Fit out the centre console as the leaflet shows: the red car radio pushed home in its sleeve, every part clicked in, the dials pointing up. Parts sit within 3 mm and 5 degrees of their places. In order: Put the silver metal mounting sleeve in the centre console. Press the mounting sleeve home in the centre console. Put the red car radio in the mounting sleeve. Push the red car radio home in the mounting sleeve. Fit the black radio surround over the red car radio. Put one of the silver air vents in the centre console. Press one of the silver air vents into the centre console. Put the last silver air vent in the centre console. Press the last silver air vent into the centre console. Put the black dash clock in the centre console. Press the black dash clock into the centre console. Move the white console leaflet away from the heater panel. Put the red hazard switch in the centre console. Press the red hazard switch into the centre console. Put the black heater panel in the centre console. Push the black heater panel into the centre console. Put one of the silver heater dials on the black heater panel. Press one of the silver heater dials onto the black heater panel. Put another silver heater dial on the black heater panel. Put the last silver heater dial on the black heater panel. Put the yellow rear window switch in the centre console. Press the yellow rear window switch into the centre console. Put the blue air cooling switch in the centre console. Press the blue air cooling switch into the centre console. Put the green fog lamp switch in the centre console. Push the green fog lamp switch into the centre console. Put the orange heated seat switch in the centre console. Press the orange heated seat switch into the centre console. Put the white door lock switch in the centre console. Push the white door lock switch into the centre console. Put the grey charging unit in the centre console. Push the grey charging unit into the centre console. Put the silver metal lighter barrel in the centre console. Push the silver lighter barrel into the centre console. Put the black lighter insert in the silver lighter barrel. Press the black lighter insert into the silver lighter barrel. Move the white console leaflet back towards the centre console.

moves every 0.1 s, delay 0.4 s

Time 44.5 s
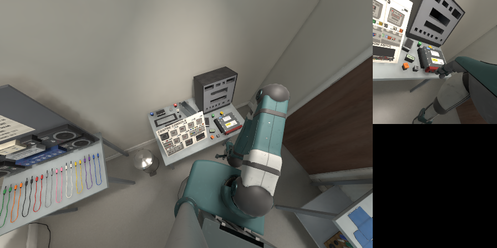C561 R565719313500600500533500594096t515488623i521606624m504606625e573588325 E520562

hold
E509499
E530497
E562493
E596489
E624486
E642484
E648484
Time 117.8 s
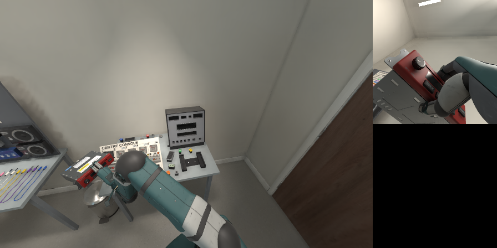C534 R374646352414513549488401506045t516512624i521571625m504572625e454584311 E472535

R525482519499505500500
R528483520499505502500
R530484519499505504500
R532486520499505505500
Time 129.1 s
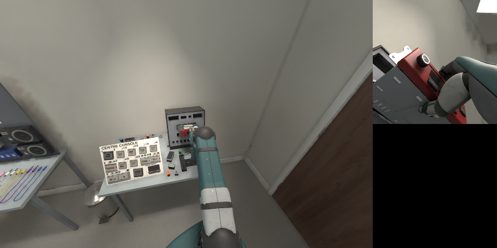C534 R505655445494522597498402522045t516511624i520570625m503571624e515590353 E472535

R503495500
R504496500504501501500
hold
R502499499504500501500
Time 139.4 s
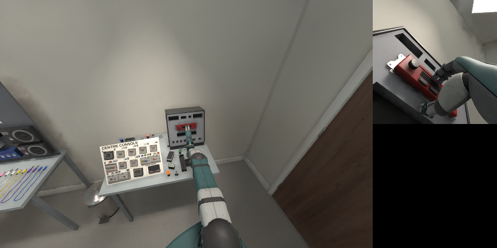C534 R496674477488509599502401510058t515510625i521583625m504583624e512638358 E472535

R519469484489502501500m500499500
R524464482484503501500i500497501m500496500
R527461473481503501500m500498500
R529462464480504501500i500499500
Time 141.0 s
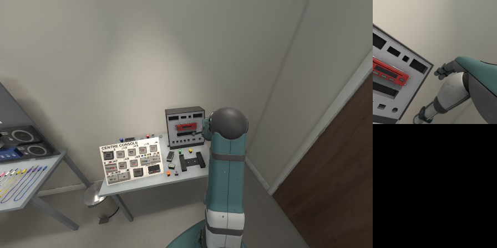C534 R528637432498587550515451586094t515492624i521601625m504601626e523547315 E472535

hold
hold
B502500502
B507500508
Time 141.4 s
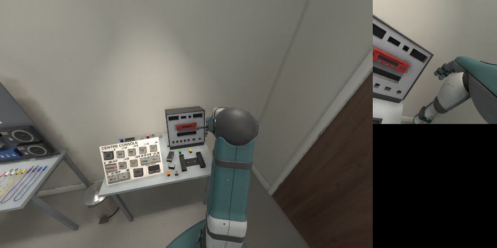C534 R533633427498593536518465592094t515492624i521601625m504601626e524544309 E472535

B514500517
B522501527
R498501501 B529501537
B536501544
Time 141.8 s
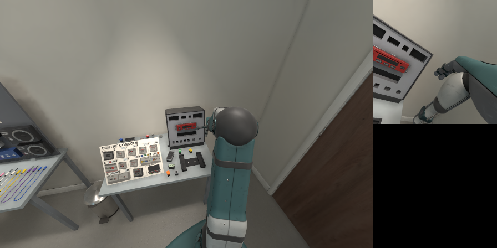C534 R533633427498593536518465592094t515492624i521601625m504601626e524544309 E472535

R499500501 B543502551
B549503560
B553503566
R499500500 B558504570
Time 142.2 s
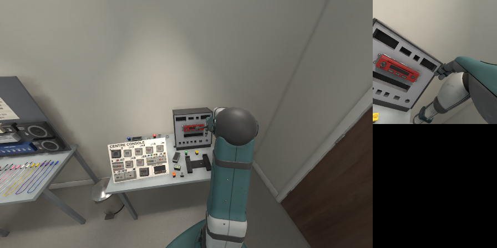C534 R532633427498593536518465592094t515492624i521601625m504601626e524544309 E472535

B562504575
B565505578
B567505582
R498500500 B568505583
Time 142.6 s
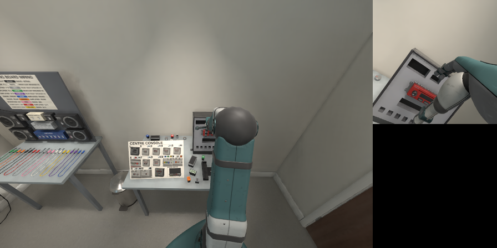C534 R532633427498593536518465592094t515492624i521601625m504601626e524544309 E472535

B568505582
B568506583
B566505580
B565505577
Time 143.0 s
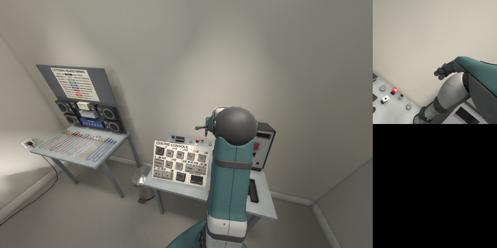C534 R532633427498593536518465592094t515492624i521601625m504601626e524544309 E472535

B561505573
B557504570
R500499499 B552504562
B547503556
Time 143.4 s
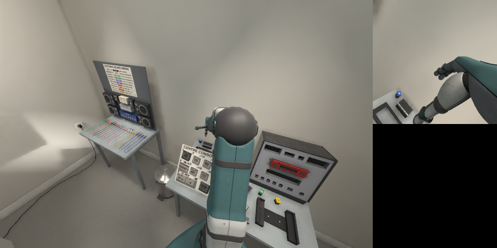C534 R532633427498593536518465592094t515492624i521601625m504601626e524544309 E472535

B541503548
R501500499 B534502540
B527502532
B520501523
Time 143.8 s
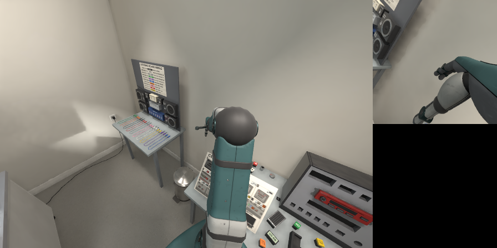C534 R532633427498593536518465592094t515492624i521601625m504601626e524544309 E472535

B513501514
R501499499
hold
R501499499
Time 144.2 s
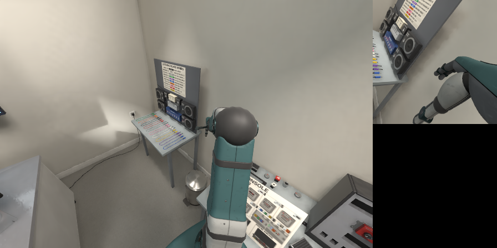C534 R533634427498593536518465592094t515492624i521601625m504601626e524544309 E472535

hold
hold
hold
hold
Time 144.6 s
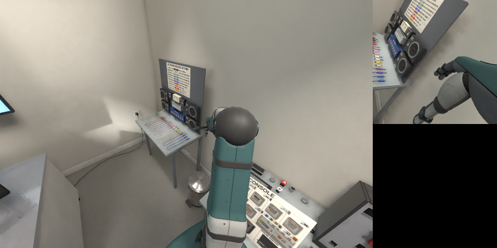C534 R533633427498593536518465592094t515492624i521601625m504601626e524544309 E472535

hold
hold
hold
hold
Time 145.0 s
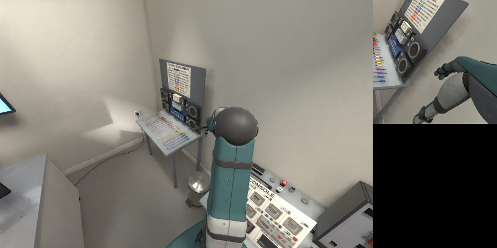C534 R533633427498593536518465592094t515492624i521601625m504601626e524544309 E472535

B500500500 E493501
E471505
E439510
E404516
E377520
E361522
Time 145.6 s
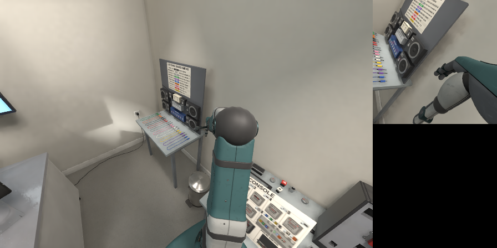C534 R532633427498593536518465592094t515492624i521601625m504601626e524544309 E472535

E359523
E371521
E397517
E432511
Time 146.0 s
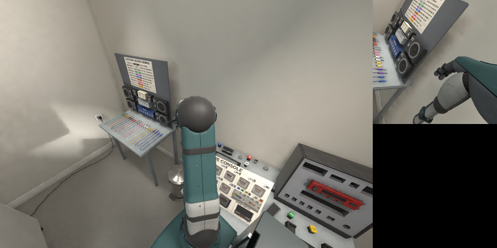C537 R465632428487593533487465593094t515492624i521601625m504601626e495543314 E453538

hold
hold
hold
hold
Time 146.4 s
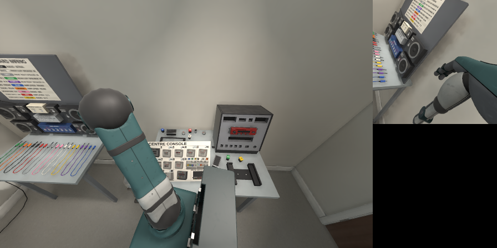C542 R362630382471593521439465571094t515492624i521601625m504601626e449541302 E421543

hold
hold
R509514520499504498500
R519528539498508497500
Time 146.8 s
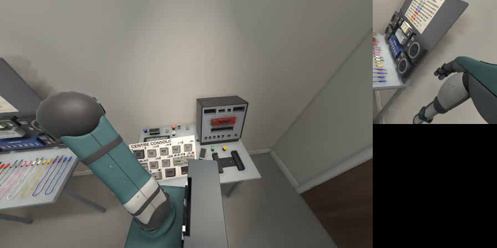C543 R344630364469593517431465563094t515492624i521601625m504601626e441541296 E414545

R525535547497509496500
R528535545497509496500
R530535543497510497500
R531537543497510497500
R533538542497509496500
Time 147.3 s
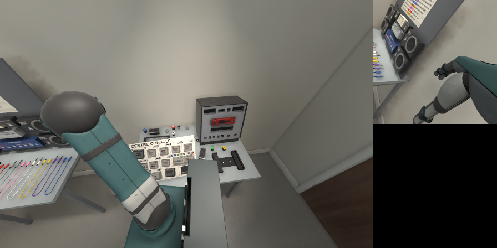C543 R348635372472594517433468567094t515492624i521601625m504601626e438543300 E414545

R536538540497509496500
R539538536496509497500
R541539534496509497500
R542538531497509498500
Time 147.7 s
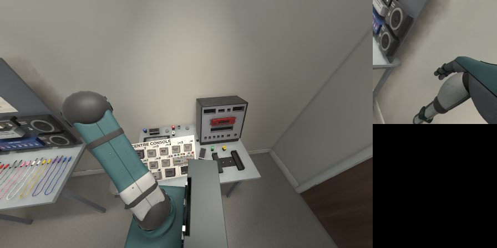C543 R360651390479596516442475577094t515492624i521601625m504601626e435550312 E414545

R544537529497509498500
R545536526496509498500
R546537524496509497500
R547538522496509497500
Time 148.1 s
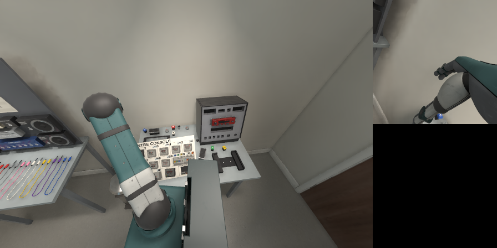C543 R375667405485598512451482586094t515492624i521601625m504601626e435558324 E414545

R549538519496509498500
R549538515497509498500
R548538513497508498500
R542534510497507498500
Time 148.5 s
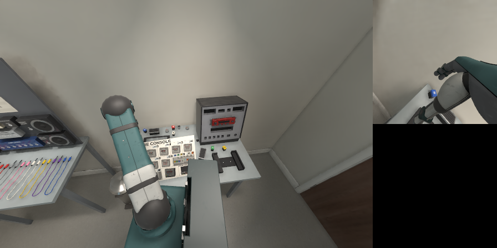C543 R393683416490599508463489592094t515492624i521601625m504601626e438567335 E414545

R533527506497506499500
R525519503498505499500
R520514502499503499500
R515510501499502499500
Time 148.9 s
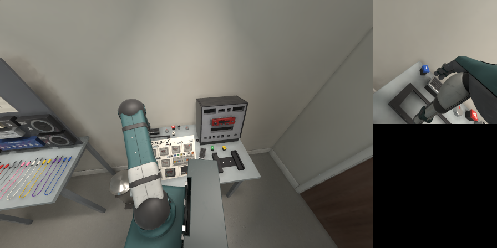C543 R413700423493600503475495597094t515492624i521601625m504601626e444577345 E414545

R510507501
R507504501500501500500
R505503500500501500500
hold
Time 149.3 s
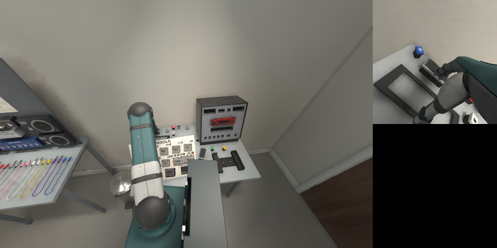C543 R425709424495600500481499598094t515492624i521601625m504601626e449583349 E414545

hold
hold
R500505500
R500511500
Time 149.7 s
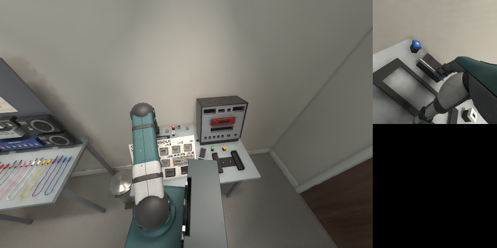C543 R428711424495600500483500599094t515492624i521601625m504601626e450585350 E414545

R500513500
R500513500
R500513500
R500512501
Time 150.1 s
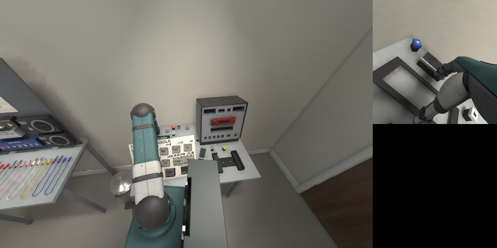C543 R428713424495600499483500599094t515492624i521601625m504601626e450586351 E414545

R500510501
R500506500
R500504500
R500503500
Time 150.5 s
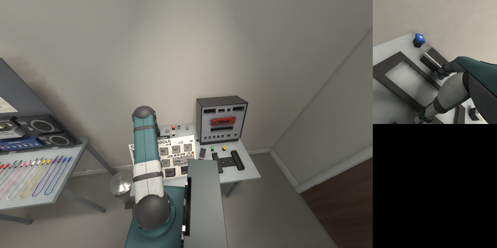C543 R428718424495600499483500599094t515492624i521601625m504601626e450590352 E414545

hold
R500501500
R500501499
hold
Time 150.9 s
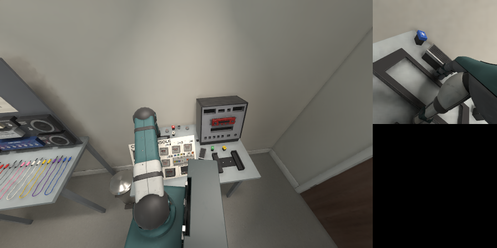C543 R428721425495600499483500599094t515492624i521601625m504601626e450593353 E414545

hold
hold
Rt500511500i500488500m500489500
hold
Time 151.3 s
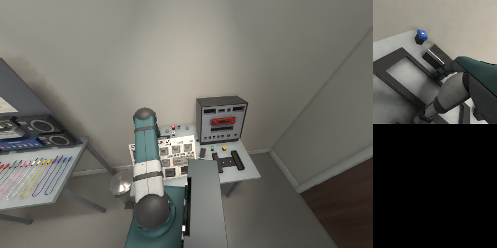C543 R428722425495600499483500599094t515492624i521601625m504602626e450593353 E414545

Rt500510500i500490500m500489500
Rt500501501i500500501m500501500
Rt500515502i500492501m500499500
Rt501529501i499483501m500495500
R500498500t501532499i499480500m500492500
R500493500t502531497i499478499m500490499
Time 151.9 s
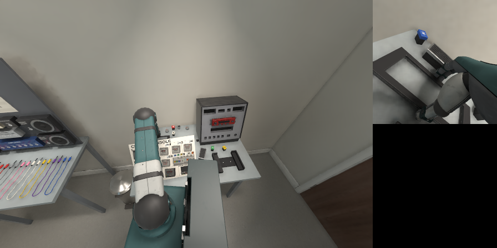C543 R428722425495600500483500599077t515500624i521592625m504592625e449593353 E414545

R501485500
R501478500
R500475500t502530498
R500474500
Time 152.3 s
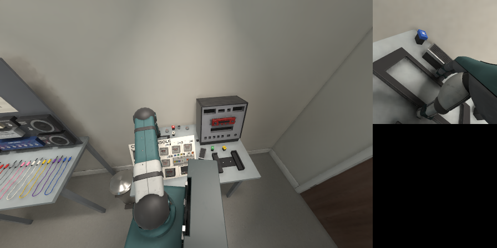C543 R428721424495600499483500599074t515503626i521593626m504593626e450593353 E414545

R500479500
R500489500
hold
hold
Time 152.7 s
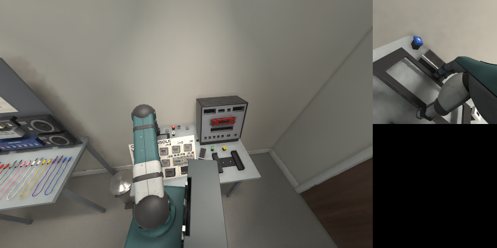C543 R428713425495600500483499599074t515503625i521592626m504592625e450587351 E414545

R499475501502500501500
R498449502505500502500
R497437501507500502500
R498439498507499501500
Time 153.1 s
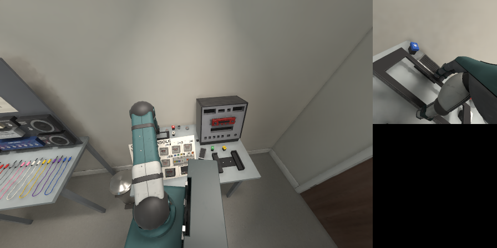C543 R428708424495600500483500599074t515503625i521591626m504592625e451582349 E414545

R499439495507499501500
R500439491507499502500
R500441486507499502500
R500443483507499502500
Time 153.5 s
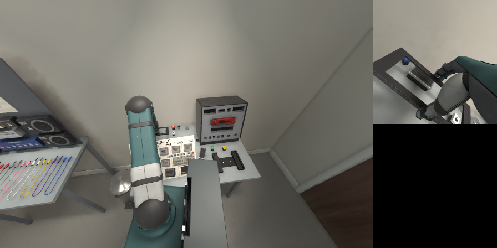C543 R427691425493600506483493598074t515503625i521591626m504592625e452571343 E414545

R501444481508499502500
R502445479508499502500
R504446476508499502500
R505447474508499502500
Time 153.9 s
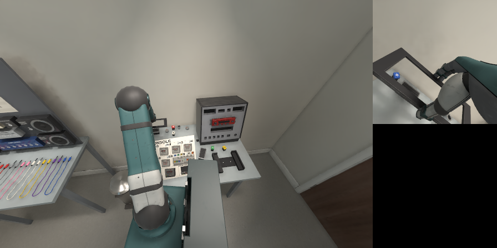C543 R427665422491598517483482597074t515503625i521591626m504592625e455554328 E414545

R506449470508499502500
R506455470507499501500
R504472480505500501500
R501490493
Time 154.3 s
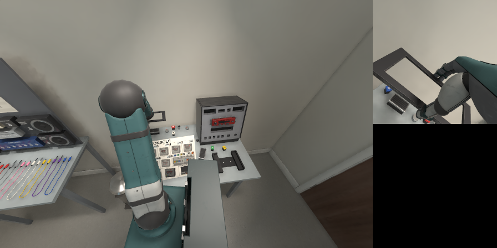C543 R428642413488595529482469594074t515503625i521591626m504592625e459541309 E414545

hold
hold
hold
B496500499
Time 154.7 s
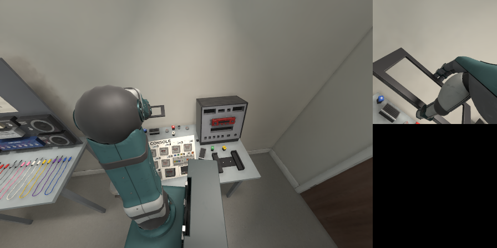C543 R431623403486591539483459590074t515503625i521591626m504592625e464534290 E414545

B489500498
B480500497
R502499499500500500500 B472500496
B465500494
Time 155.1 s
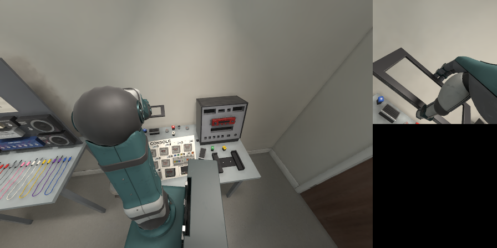C543 R431623403486591539483459590074t515503625i521591626m504592625e464534289 E414545

R500500500 B458500493
B451500491
B445500490
B440501489
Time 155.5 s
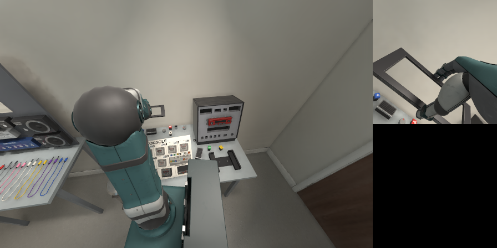C543 R431623403486591539483459590074t515503625i521591626m504592625e465534289 E414545

B436501488
B433501488
B430501488
B427501488
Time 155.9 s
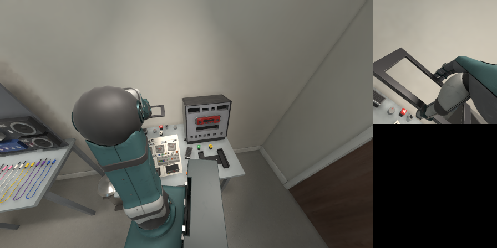C543 R431624403486591539483459590074t515503625i521591626m504592625e465534289 E414545

B427501488
B427501487
B428501487
B431501488
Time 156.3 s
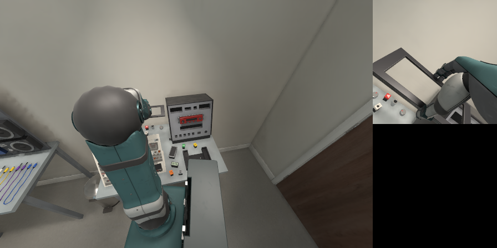C543 R431624403486591539483459590074t515503625i521591626m504592625e465534289 E414545

B434501489
B438500489
B442500490
B448500490
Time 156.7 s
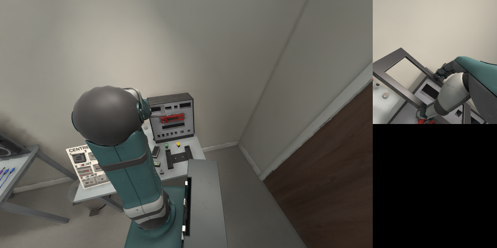C543 R431623403486591539483459590074t515503625i521591626m504592625e465534289 E414545

B454500491
B461500492
B468500493
B476500495
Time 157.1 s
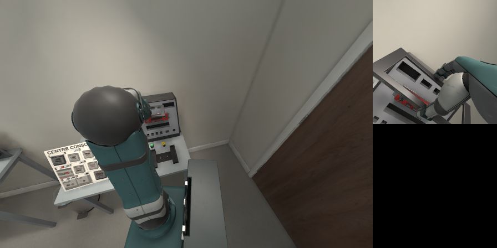C543 R430623403486591539483459590074t515503625i521591626m504592625e464534289 E414545

B484500497
B492500499
hold
hold
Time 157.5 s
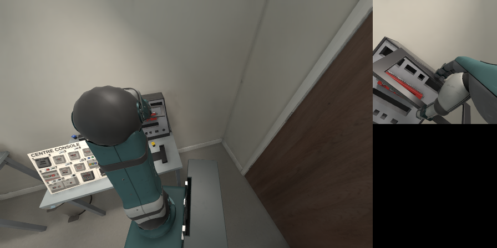C543 R430623403486591539483459590074t515503625i521591626m504592625e464534289 E414545

hold
hold
R490510510506498500500
R479521520512495501500
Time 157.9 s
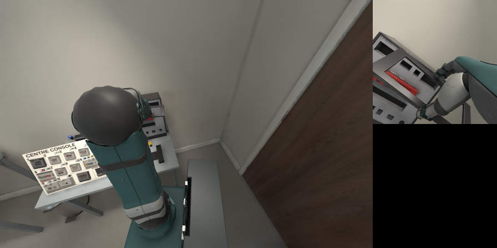C543 R431623403486591539483459590074t515503625i521591626m504592625e464534289 E414545

R475531525515495502500
R478534522516497504500
R482535516516497505500
R485535512516498505500
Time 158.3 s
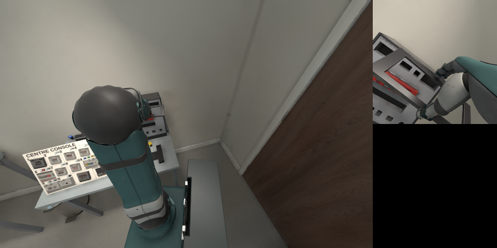C543 R429625404485590541482456588074t515503625i521591626m504592625e463535292 E414545

R488534507517498505500
R491531502517498505500
R493526498517499504500
R495522497517499503500
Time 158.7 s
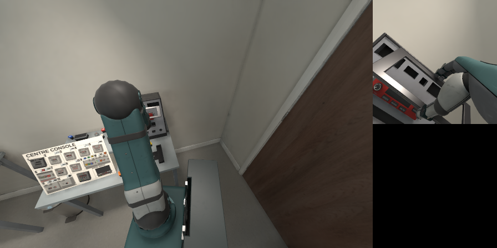C543 R420638414479578559479438575074t515503625i521591626m504592625e456543313 E414545

R495519497517499502500
R494517499517499502500
R492516504516499503500
R491517509515499504500
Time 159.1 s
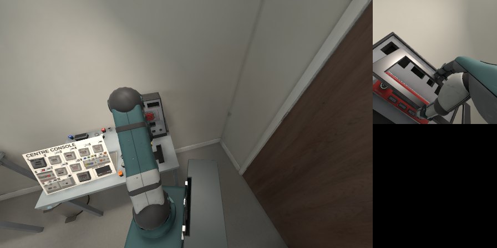C543 R416650416473560575482420558074t515503625i521591626m504592625e449558331 E414545

R491517513512499504500
R491515514509499504500
R493510513505499504500
R494507512503499503500
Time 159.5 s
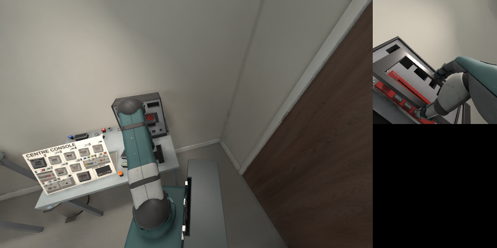C543 R413656417470540587485408537074t515503625i521591626m504592625e443575343 E414545

R496505510
R498503508
R499501505
R499500504
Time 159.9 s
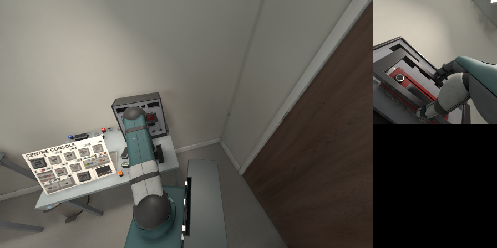C543 R409662422467526591490403524074t515503625i521591626m504592625e440590349 E414545

hold
hold
hold
hold
